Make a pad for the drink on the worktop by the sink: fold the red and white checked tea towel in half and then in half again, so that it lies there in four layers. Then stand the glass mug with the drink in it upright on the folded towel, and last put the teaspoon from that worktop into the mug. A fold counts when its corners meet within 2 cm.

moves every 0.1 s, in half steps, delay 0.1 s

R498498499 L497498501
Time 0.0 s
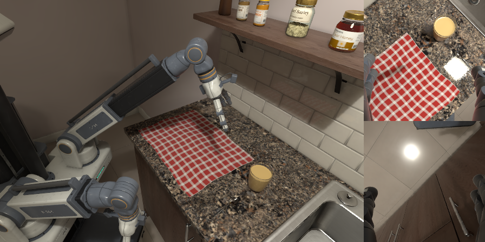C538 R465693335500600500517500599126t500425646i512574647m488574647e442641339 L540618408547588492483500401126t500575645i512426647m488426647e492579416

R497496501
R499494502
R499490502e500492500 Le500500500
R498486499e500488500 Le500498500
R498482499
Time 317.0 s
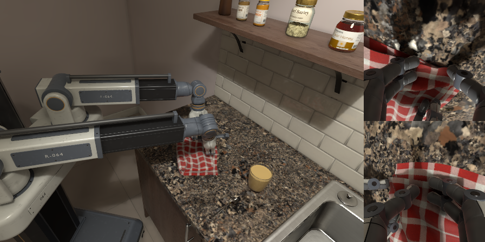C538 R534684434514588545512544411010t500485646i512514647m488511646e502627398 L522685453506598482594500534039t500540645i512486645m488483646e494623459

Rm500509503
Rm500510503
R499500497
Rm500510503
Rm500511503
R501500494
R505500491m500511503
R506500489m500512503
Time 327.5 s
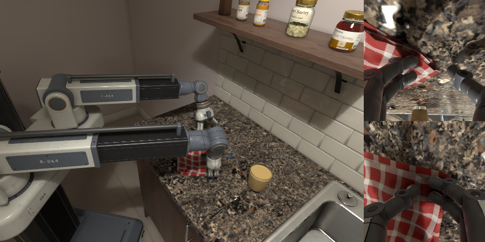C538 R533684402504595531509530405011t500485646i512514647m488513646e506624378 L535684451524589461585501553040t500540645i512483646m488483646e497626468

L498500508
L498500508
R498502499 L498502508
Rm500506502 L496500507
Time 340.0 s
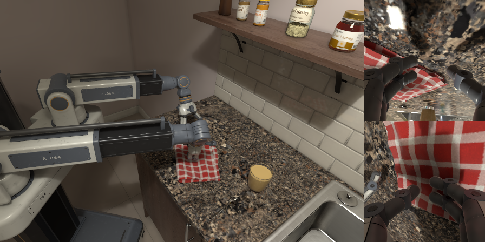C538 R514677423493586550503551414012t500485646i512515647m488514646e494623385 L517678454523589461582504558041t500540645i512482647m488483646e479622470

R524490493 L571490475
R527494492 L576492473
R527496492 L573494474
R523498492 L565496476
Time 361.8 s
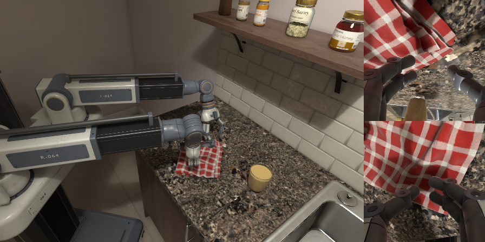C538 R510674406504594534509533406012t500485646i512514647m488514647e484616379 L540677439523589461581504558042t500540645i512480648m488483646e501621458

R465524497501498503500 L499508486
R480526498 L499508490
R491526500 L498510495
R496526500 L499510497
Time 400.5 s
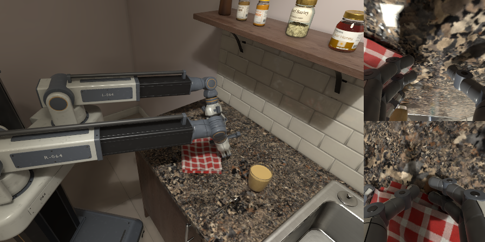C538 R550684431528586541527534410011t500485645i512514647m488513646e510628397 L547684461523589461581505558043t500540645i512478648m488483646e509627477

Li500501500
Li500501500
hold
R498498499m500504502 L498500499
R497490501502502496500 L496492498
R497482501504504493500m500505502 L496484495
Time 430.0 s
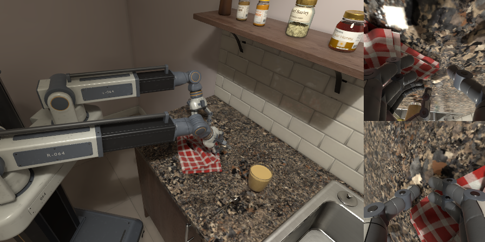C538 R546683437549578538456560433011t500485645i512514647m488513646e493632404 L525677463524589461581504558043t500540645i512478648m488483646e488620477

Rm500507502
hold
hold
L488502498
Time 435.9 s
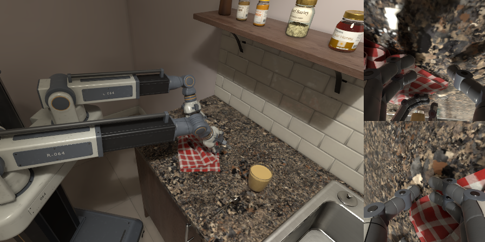C538 R546683437550578538456560433012t500485645i512514647m488514647e493632404 L521684465523589461581504558043t500540645i512478648m488483646e484626479

L509504500
L512504500
L514504499i500502500
L514504499i500502500
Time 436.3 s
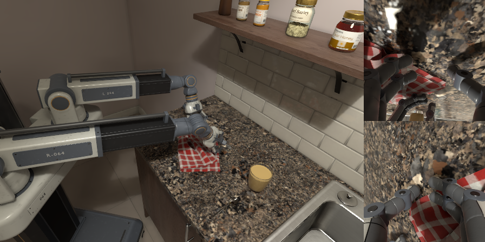C538 R546683437550578538456560433011t500485645i512514647m488514646e493632404 L523684465523589461581505558044t500540645i512476648m488483646e486626479

L514502499
L514502499
L514502499
Rm500508503 L514502499
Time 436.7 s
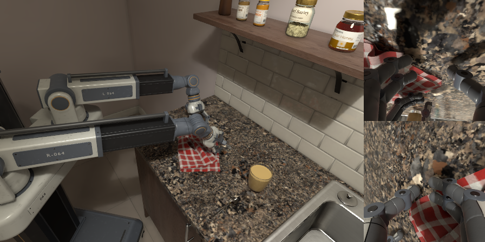C538 R546683437550578538456560433011t500485645i512514647m488514646e493632404 L526684465523589461581505558044t500540645i512475648m488483646e489626480

hold
L504502497
hold
hold
L507502499
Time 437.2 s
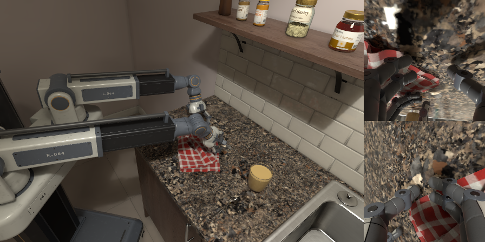C538 R546683437550578538456560433011t500485645i512514647m488514647e493632404 L527684465523589461581505558044t500540645i512476648m488483646e490626480

Rm500508502 L513502498
L514502499
L514502499
L514502499
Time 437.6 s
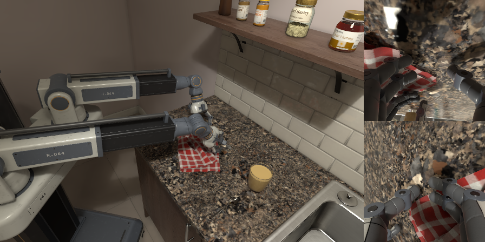C538 R546683437550578538456560433011t500485645i512514647m488514647e493632404 L530684465523589461581505558044t500540645i512476648m488483646e493626480

L514502499
L514502499
L514502499
L514502499
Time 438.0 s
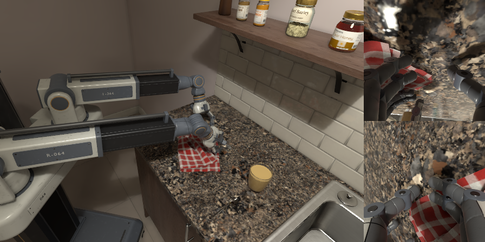C538 R546683437550578538456560433011t500485645i512514647m488514647e493632404 L532684465523589461581505558044t500540645i512476648m488483646e495627480

L514502499
hold
hold
hold
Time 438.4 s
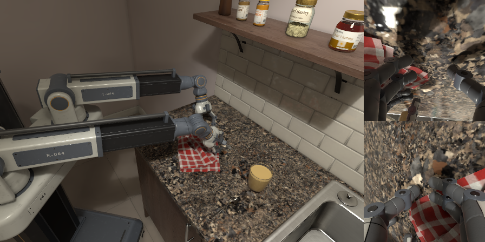C538 R546683437550578538456560433011t500485645i512514647m488514647e493632404 L534684465523589461581505558044t500540645i512476648m488483646e497627480

L501490498
L496480498
Rm500508502 L486476497
L473480499
L464488499
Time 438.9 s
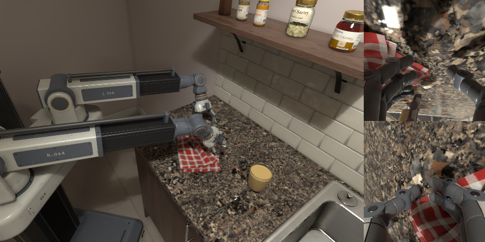C538 R546683437549578538456560433011t500485645i512514647m488514647e493632404 L533681465523589461581504558043t500540645i512478648m488483646e494623480

L459494500
L463500500
L470506500
L482512499
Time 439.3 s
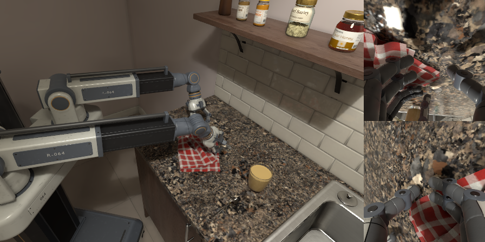C538 R546683437549578538456560433011t500485645i512514647m488514647e493632404 L525680465524589461581504558043t500540645i512478648m488483646e487624479

L494516499
L498514499
L501512498
L504506497
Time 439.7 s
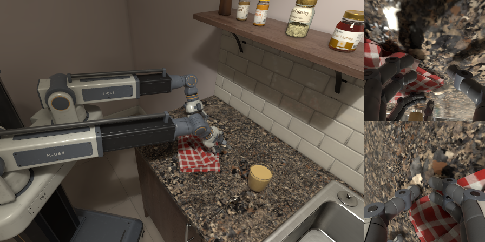C538 R546683437549578538456560433011t500485645i512514647m488514646e493632404 L523684465523589461581504558043t500540645i512478648m488483646e486626479

L508504498
L512502500
L512502500
L513502498
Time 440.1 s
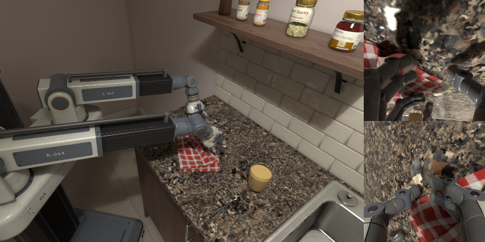C538 R546683437550578538456560433011t500485645i512514647m488514646e493632404 L525684465523589461581505558043t500540645i512477648m488483646e488626480

L511502497
L511502497
L513502498
L513502498
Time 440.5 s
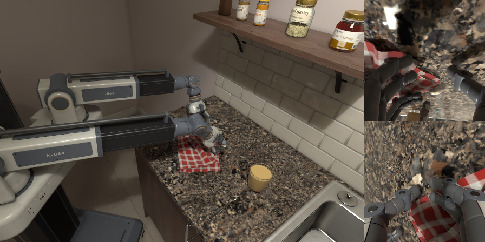C538 R546683437550578538456560433011t500485645i512514647m488514646e493632404 L527684465523589461581505558043t500540645i512477648m488483646e491626480

L512502500
L512502500
L510502499
L505502498
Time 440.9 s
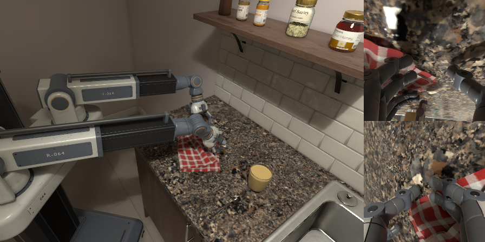C538 R546683437550578538456560433011t500485645i512514647m488514646e493632404 L530684465523589461581505558043t500540645i512477648m488483646e493626480

L503502499
Rm500507503
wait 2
L505502498
L510502499
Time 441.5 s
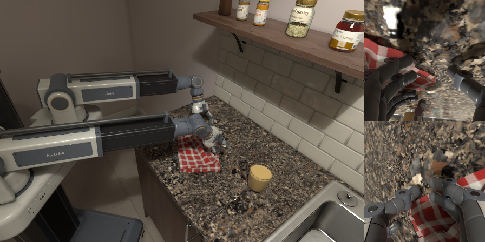C538 R546683437550578538456560433011t500485645i512514647m488514647e493632404 L531684465523589461581505558043t500540645i512477648m488483646e494626480

Rm500507502 L513502498
L513502498
L513502498
L513502498
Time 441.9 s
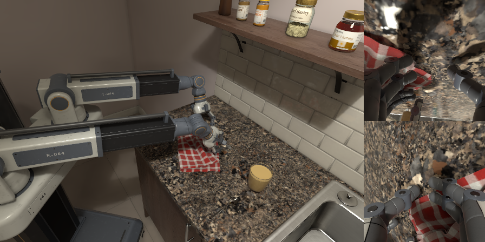C538 R546683437550578538456560433011t500485645i512514647m488514647e493632404 L533684465523589461581505558043t500540645i512476648m488483646e496627480

L511502497
Rm500508501 L511502497
L513502498
L512502500
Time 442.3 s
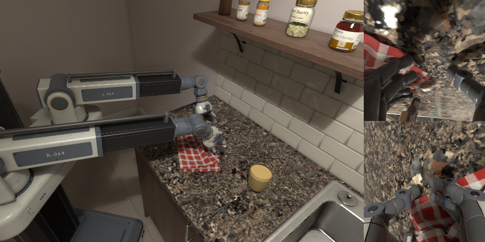C538 R546683437550578538456560433011t500485645i512514647m488514646e493632404 L535684465523589461581505558043t500540645i512476648m488483646e498627480

L507502499
hold
hold
L499492497i500501500
L497482496
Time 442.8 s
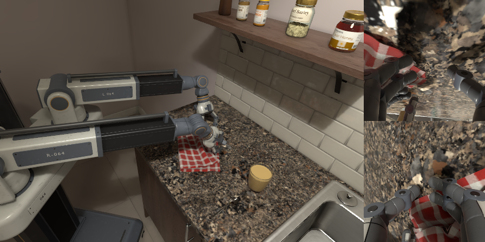C538 R546683437550578538456560433011t500485645i512514647m488514646e493632404 L536684465523589461581505558044t500540645i512476648m488483646e499626480

Rm500507503 L494478485
L491480475
L489484469
L490490467
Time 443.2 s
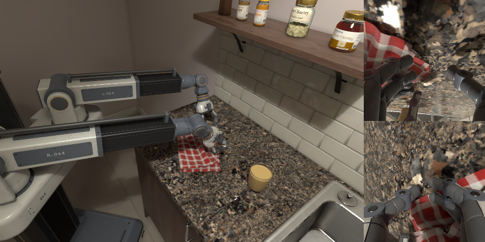C538 R546683437549578538456560433011t500485645i512514647m488514647e493632404 L535680461523589461581504558043t500540645i512477648m488483646e497623476

L494498474
L495506484
L498512492
L498516495
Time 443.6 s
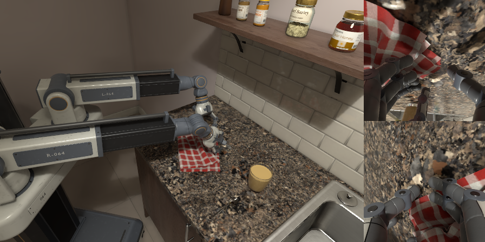C538 R546683437549578538456560433011t500485645i512514647m488514647e493632404 L534681457523589461581504558043t500540645i512477648m488483646e496624472

L499516497
L498512499
L498506499
hold
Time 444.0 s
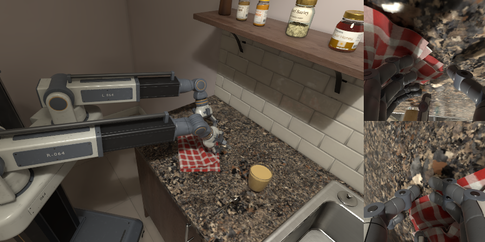C538 R546683437549578538456560433011t500485645i512514647m488514647e493632404 L534684456523589461581504558043t500540645i512477647m488483646e496626472

hold
R498488499
R496476498
R495472493496494498500
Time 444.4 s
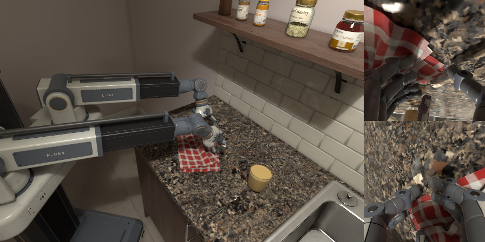C538 R546681437549578538456560433014t500485645i512514647m488519649e493630404 L534684456523589461581505558043t500540645i512477647m488483646e496626472

R495476488493484496500m500497499
R493482483491476495500m500494498
R492488482489472496500
R493490480487470495500
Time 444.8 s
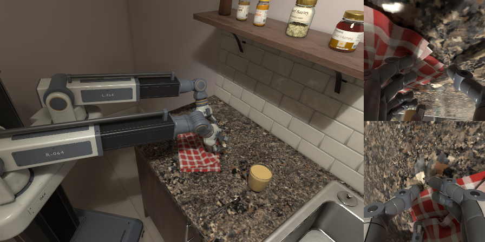C538 R544678434545580540469556423012t500485645i512514647m488516647e494626400 L534684456523589461581505558043t500540645i512477647m488483646e496626472

R494490478487468495500
R491490479487468495500
R491490479487468495500
R491490479487468495500
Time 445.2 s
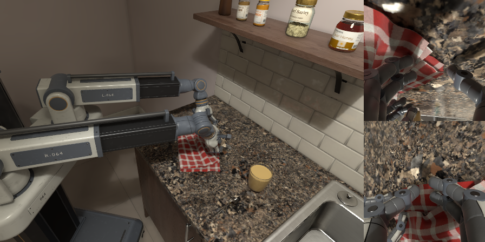C538 R543676430539582542491549413012t500485645i512514647m488515647e496624395 L534684456523589461581505558043t500540645i512477647m488483646e496626472

R493490480487468495500
R493490480487468495500
R493490480487468495500
R491492479487470495500
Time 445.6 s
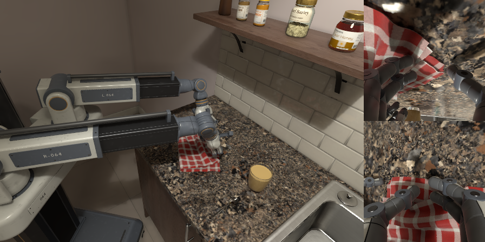C538 R541674425532585542514540409012t500485645i512514647m488515647e498621392 L534684456523589461581505558043t500540645i512477647m488483646e496626472

R492494477489472496500
R491494466492482498500
R490496456
R491498454
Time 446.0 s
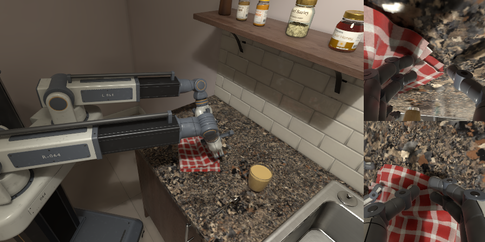C538 R539674418528587541528534410012t500485645i512514647m488515647e498619386 L534684456523589461581505558043t500540645i512477647m488483646e496626472

R492498461
R495498477
hold
hold
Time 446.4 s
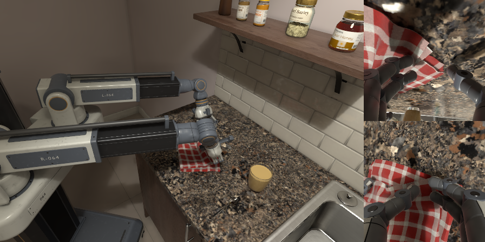C538 R538674413528587542527534410012t500485645i512514647m488515647e497619381 L534684456523589461581505558043t500540645i512477647m488483646e496626472

R502510508
R507520517
R507526520
R506526519
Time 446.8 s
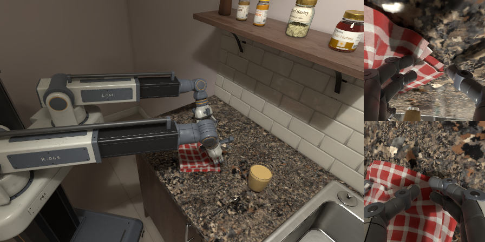C538 R540678416528587541527534410012t500485645i512514647m488515647e499623384 L534684456523589461581505558043t500540645i512477647m488483646e496626472

R503522511
R501518503
R498514499
R499510497
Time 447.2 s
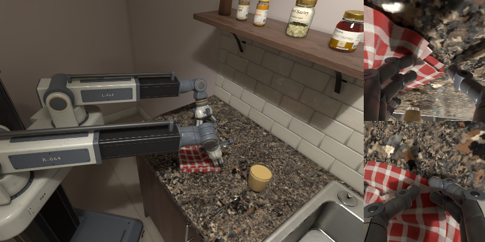C538 R540682417528587541527534410011t500485645i512514647m488514647e499627385 L534684456523589461581505558043t500540645i512477647m488483646e496626472

R502504492
R502500488
R501498485
R502498483
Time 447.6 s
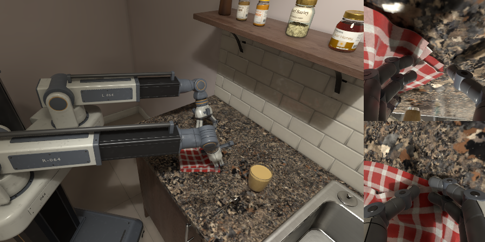C538 R541683415528587541527534410010t500485645i512514647m488512646e500627384 L534684456523589461581505558043t500540645i512477647m488483646e496626472

R504498484m500503501
R503498486
R503498486m500504501
R503498486
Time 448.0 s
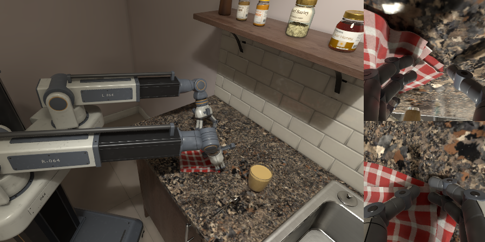C538 R542683412528587541527534410011t500485645i512514647m488512646e501627381 L534684456523589461581505558043t500540645i512477647m488483646e496626472

Rm500504501
Rm500505501
R498500499
Rm500505502
hold
R498494499m500505502 L498496499
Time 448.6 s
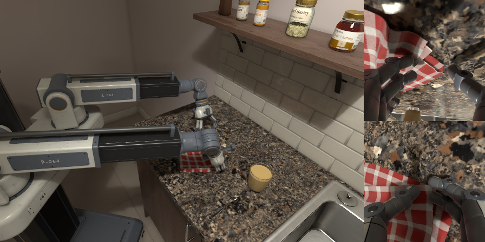C538 R542683411528587541527534410011t500485645i512514647m488513646e501627380 L534684456523589461581505558043t500540645i512477647m488483646e496626472

R498488499 L498486499
R499484502 L505478498
R498484504m500502501 L515476497
R495488509m500498499 L529484497
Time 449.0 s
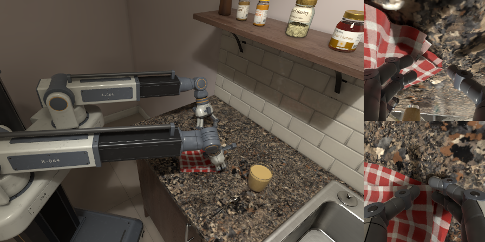C538 R542681411528587541527534410013t500485645i512514647m488518648e501625380 L536681456523589461581504558043t500540645i512477648m488483646e498624472

R493494512m500497499 L541492500
R494498515 L544498499
R495500513 L538500498
R495502509m500499500 L525506500
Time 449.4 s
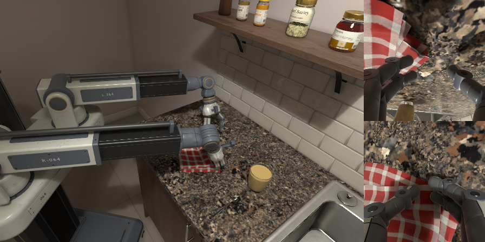C538 R541680414528587541527534410012t500485645i512514647m488515647e500625383 L545680456523589461581504558043t500540645i512477648m488483646e507623472

R496504503m500499500 L509512500
R497506501 L500516500
R498506499 L498516499
L498510499
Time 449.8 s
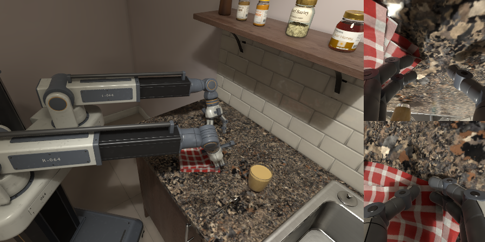C538 R541682415528587541527534410012t500485645i512514647m488514647e500626383 L547684456523589461581504558043t500540645i512477648m488483646e508626473

R496500498
hold
hold
hold
R499496493 Li500501500
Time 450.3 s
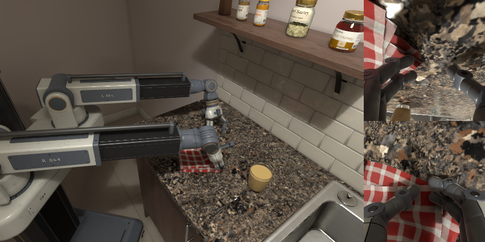C538 R541683415528587541527534410011t500485645i512514647m488514647e500627383 L546684456523589461581505558043t500540645i512478647m488483646e508627473

R500496488
R499498486
R498498483
R498498483
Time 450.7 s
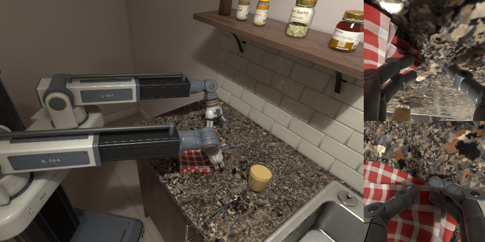C538 R541682412528587541527534410011t500485645i512514647m488514647e500627381 L546684456523589461581505558043t500540645i512478647m488483646e508627473

R498498483
R500498484m500501500
R499498486
hold
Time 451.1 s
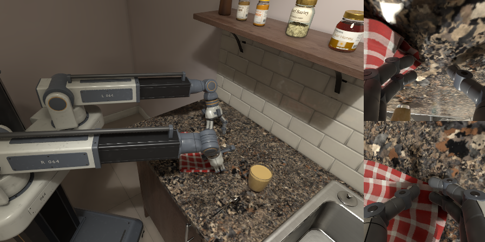C538 R541683409528587541527534410011t500485645i512514647m488513646e500627378 L546684456523589461581505558043t500540645i512478647m488483646e508627473

R497498496
hold
hold
R500496496
R501496489m500502500
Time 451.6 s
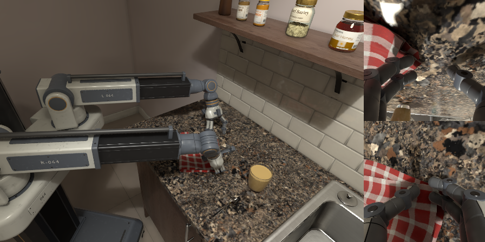C538 R541682408528587541527534410011t500485645i512514647m488513646e499627377 L546684456523589461581505558043t500540645i512478647m488483646e508627473

R500498487
R499498486m500501500
R499498486
R500498487m500500501
